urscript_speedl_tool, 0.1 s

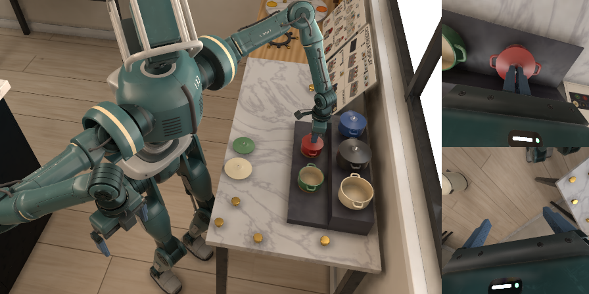R -223 836 459, 0 100 0, 63 0 78, 110. L 373 1113 1025, 0 100 0, 18 0 98, 5. Base. Camera 1216, 1 75 66, 100 -1 0

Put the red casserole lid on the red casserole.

speedl(in_tool([0.000, 0.000, 0.000, 0.00, 0.00, 0.00]), a=5) # right
rq_move(0) # right
speedl(in_tool([0.000, 0.000, 0.011, 0.02, -0.03, 0.01]), a=5) # left
rq_move(200) # left
set_base([0.000, 0.000, 0.00])
